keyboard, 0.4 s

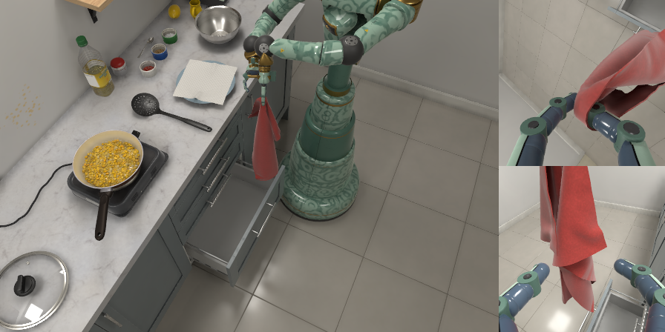R -14 1076 1011, 5 34 -94, -100 0 -5, 44, tips 0 -28 96, 0 27 97. L 12 1003 887, -5 85 -53, 7 53 84, 0, tips 0 0 96, 0 -6 99. Camera 2193, -3 84 54, 100 3 0

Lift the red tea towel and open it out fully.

-
